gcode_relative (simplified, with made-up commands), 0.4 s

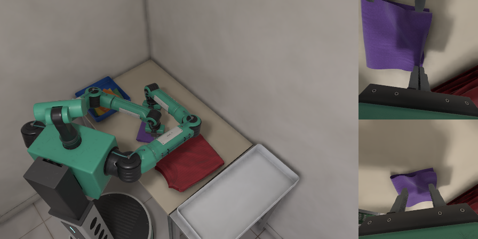R 571 -123 75, -29 -5 -96, 19 -98 0, 50. L 464 -193 39, 0 0 -100, 18 -98 0, 2. Base. Camera -449 -680 1543, 58 21 -79, 34 -94 0

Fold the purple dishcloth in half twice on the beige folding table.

T2 G91 G1 X1.1 Y-6.1 Z-6.7 A0.0 B0.0 C0.0 S0.0
